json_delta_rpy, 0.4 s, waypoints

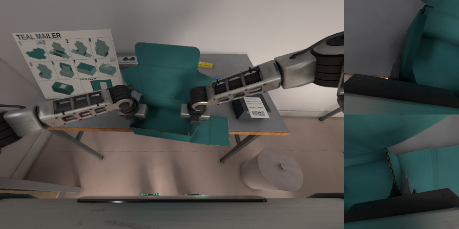R 415 -92 17, 20 -2 -98, -12 -99 0, 2. L 427 151 19, 24 -4 -97, -14 -99 1, 11. Base. Head 0 56. Camera 109 0 520, 56 0 -83, 0 -100 0

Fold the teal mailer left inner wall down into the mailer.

{"right": {"position": {"x": 1.2, "y": 0.0, "z": -1.1}, "rotation": {"roll": 0.0, "pitch": 0.1, "yaw": 0.1}, "grip": 0.00}, "left": {"position": {"x": 1.0, "y": -0.2, "z": -1.0}, "rotation": {"roll": -0.1, "pitch": 0.6, "yaw": 0.0}}}
